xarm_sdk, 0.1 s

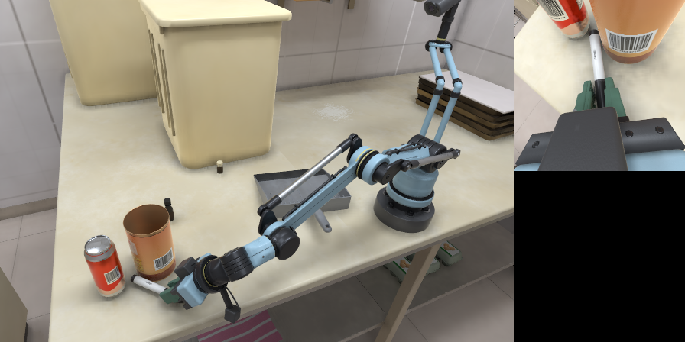R 457 499 27, 70 5 -72, -1 -100 -8, 19. Camera 148 846 664, 28 -76 -58, -93 -37 4
arm.set_servo_cartesian([456.9, 499.4, 27.1, -174.0, -43.9, -4.9])
arm.set_gripper_position(175)

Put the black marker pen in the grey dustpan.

arm.set_servo_cartesian([441.7, 504.0, 49.7, -174.3, -44.1, -4.1])
arm.set_gripper_position(134)
